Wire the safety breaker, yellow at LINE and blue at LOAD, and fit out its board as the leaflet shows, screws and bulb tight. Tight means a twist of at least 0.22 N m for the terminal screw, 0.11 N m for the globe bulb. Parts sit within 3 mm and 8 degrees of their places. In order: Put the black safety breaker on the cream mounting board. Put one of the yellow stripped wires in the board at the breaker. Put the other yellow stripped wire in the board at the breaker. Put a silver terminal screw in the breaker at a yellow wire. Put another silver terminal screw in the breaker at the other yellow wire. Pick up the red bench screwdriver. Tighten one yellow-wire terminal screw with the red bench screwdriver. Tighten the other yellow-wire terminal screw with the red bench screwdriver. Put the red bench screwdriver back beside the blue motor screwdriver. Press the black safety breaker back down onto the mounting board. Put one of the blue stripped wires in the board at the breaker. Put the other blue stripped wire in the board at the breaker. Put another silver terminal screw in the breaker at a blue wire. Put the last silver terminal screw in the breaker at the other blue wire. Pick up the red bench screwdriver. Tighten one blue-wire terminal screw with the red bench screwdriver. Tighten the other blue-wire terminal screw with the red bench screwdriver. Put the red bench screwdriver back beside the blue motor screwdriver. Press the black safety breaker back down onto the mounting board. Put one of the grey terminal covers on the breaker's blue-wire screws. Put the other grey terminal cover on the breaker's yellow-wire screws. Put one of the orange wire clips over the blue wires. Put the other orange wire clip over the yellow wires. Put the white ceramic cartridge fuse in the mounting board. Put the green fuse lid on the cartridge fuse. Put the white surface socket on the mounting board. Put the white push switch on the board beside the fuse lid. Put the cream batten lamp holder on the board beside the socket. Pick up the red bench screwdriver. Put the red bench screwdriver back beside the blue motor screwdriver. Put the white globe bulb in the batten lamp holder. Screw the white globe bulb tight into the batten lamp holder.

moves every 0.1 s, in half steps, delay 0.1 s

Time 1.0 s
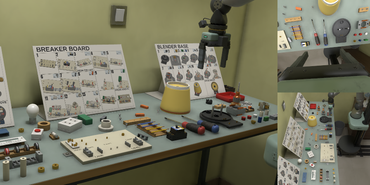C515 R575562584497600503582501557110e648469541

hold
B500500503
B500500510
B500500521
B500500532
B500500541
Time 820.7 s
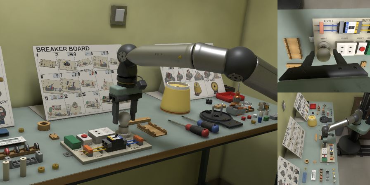C515 R498609545504600498428501430065e576543503

R500500500499440502500
R500500500500440500500
R500500500500440500500
R500500503500440500500
R502500501500454500500
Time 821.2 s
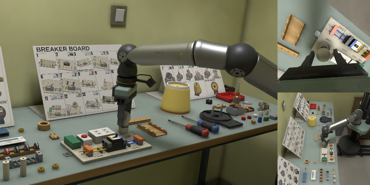C515 R498609545504600499478500402065e577540504

R498500499500478500500
hold
R500500500
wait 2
R501500498
hold
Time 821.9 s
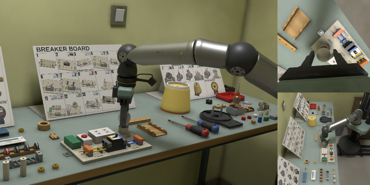C515 R498609545504600500494501400065e577540505

hold
hold
R500500500500500500496
hold
R500500500500500500496
hold
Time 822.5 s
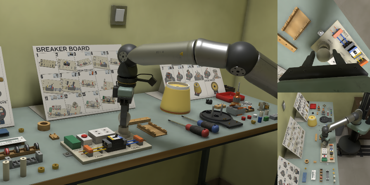C515 R498609545504600500494501400057e578540505

R500500500500500500496
hold
R500500500500500500496
hold
R500500500500500500496
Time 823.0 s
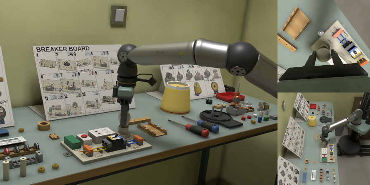C515 R498609545504600500494501400049e578540505

hold
R498500499500500500496
hold
R500500500500500500496
hold
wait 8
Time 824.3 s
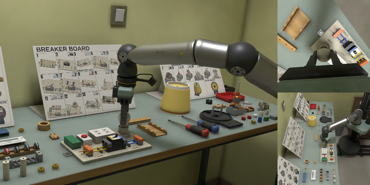C515 R498609545504600500494501400043e577540505

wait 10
R500500500500518500500
R500500500500550500500
R500500500500572500500
R500500500500578500500
R500500500500578500500
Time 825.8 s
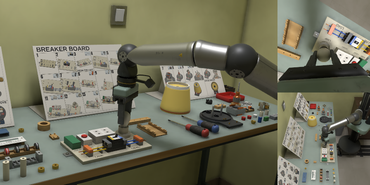C515 R498609545504600499455501411043e577541504

R498500499500578500500
R498500499500578500500
R498500499500578500500
R498500499500578500500
R500500500500576500500
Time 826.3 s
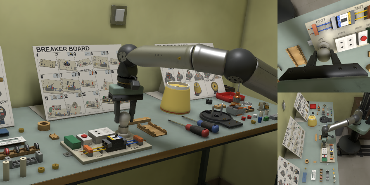C515 R498609544502600496406501465043e576544502

R500500500500578500500
R500500500500578500500
R500500500500578500500
R500500500500578500500
R500500500500578500500
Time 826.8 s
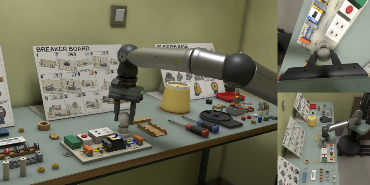C515 R497609544499600496408501538043e575547499

R500500500500578500500
R502500501500578500500
R502500501500578500500
R500500500500578497500
R500500500500578497500
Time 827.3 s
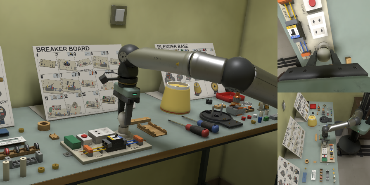C515 R497609544496600497451501587043e575550497

R501500498500578500500
R501500498500560500500
R501500498500528500500
hold
hold
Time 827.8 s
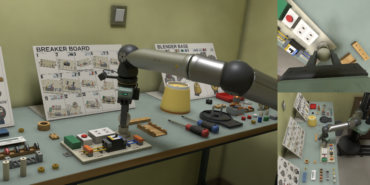C515 R497609544496600500507500600043e574552496

R500500500498500499522
hold
hold
hold
hold
hold
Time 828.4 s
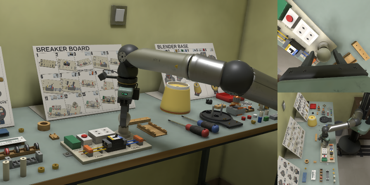C515 R497609544497600499507501600065e574552497

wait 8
R500500500500500500496
hold
R500500500500500500496
hold
R500500500500500500496
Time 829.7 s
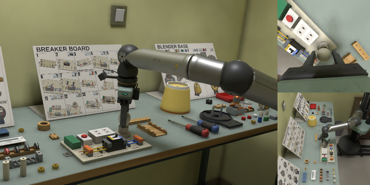C515 R497609544497600499507501600057e574552497

hold
R500500500500500500496
hold
R500500500500500500496
hold
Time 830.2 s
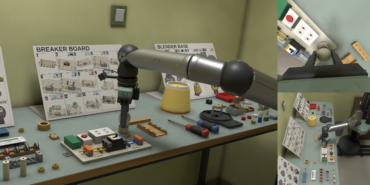C515 R497609544497600499507501600049e574552497

R500500500500500500496
hold
R500500500500500500496
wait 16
R500500500500500500522
hold
hold
hold
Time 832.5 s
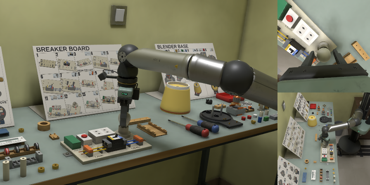C515 R497609544497600499507501600065e574552497

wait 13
R500500500500486500500
R500500500500462500500
R500500500500444500500
R500500500500440500500
R500498500500440500500
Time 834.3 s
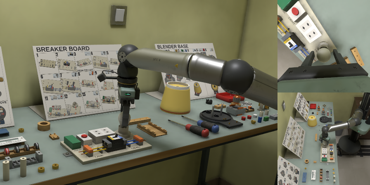C515 R497609544497600499487501599065e574551497

R500500500500440500500
R500500500500440500500
R500500500500440500500
R500500500500440500500
R502500501502440501500
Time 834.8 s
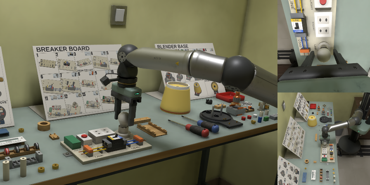C515 R497609544498600497435501576065e575549499

R500500500500440500500
R500500500500440500500
R500500503500440500500
R500498500500438500500
R500500500500440500500
